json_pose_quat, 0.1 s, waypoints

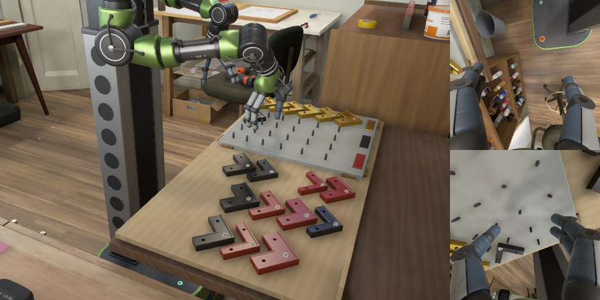R 408 -68 968, 0 1 -100, -41 -91 -1, 83, tips 0 -50 145, 12 50 147, -12 50 146. L 136 202 956, 26 -10 -96, -94 22 -27, 126, tips 0 75 145, 12 -74 147, -12 -74 147. Base. Camera 713 -1052 1420, -35 81 -48, 91 41 3
{"right": {"position": [0.408, -0.068, 0.968], "rotation": [0.004, -0.978, 0.210, 0.003], "gripper": 0.083, "thumb": [0.000, -0.050, 0.145], "index": [0.012, 0.050, 0.147], "middle": [-0.012, 0.050, 0.146]}, "left": {"position": [0.136, 0.202, 0.956], "rotation": [0.071, -0.614, 0.777, -0.119], "gripper": 0.126, "thumb": [0.000, 0.075, 0.145], "index": [0.012, -0.074, 0.147], "middle": [-0.012, -0.074, 0.147]}, "base": [0.000, 0.000, 0.000]}

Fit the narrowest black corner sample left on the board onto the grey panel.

{"right": {"position": [0.510, -0.203, 0.967], "rotation": [-0.001, -0.978, 0.210, 0.001], "thumb": [0.000, -0.051, 0.145], "index": [0.012, 0.050, 0.146]}, "left": {"rotation": [0.074, -0.614, 0.777, -0.119]}}
